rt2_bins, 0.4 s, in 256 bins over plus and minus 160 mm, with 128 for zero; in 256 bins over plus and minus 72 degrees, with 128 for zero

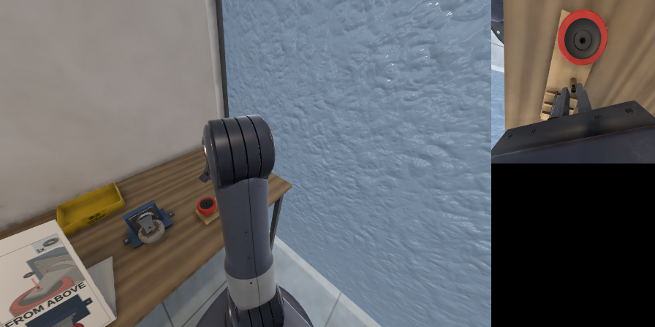R 418 -188 65, 0 1 -100, 85 53 1, 16. Base. Camera 1 91 585, 55 -57 -61, -72 -70 0

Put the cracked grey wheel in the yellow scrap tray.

0 128 128 132 128 128 128 213 128 128 128
